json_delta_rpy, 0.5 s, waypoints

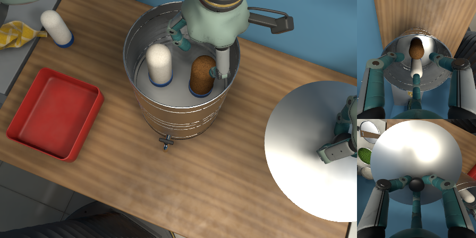R 561 -233 364, 0 0 -100, 0 100 0, 22, tips 0 -20 146, 17 11 146, -14 8 146. L 602 13 320, -1 0 -100, -68 -74 1, 60, tips 0 39 146, 32 -19 146, -33 -19 146. Camera 368 -74 797, 21 13 -97, 54 -84 1

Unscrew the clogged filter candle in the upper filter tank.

{"right": {"position": {"x": -0.9, "y": 0.7, "z": 1.5}, "rotation": {"roll": -0.1, "pitch": -0.1, "yaw": 0.0}, "grip": 0.05, "thumb": {"thumb_x": -1.0, "thumb_y": 21.7, "thumb_z": -11.7}, "index": {"index_x": -27.4, "index_y": -16.5, "index_z": -18.8}, "middle": {"middle_x": 25.0, "middle_y": -13.1, "middle_z": -16.0}}, "left": {"position": {"x": 1.5, "y": -0.9, "z": -0.5}, "rotation": {"roll": -0.1, "pitch": -0.3, "yaw": -0.2}, "grip": 0.45, "thumb": {"thumb_x": 0.0, "thumb_y": 1.1, "thumb_z": 1.4}, "index": {"index_x": 2.6, "index_y": -1.0, "index_z": 1.2}, "middle": {"middle_x": -1.6, "middle_y": -1.0, "middle_z": 1.2}}}
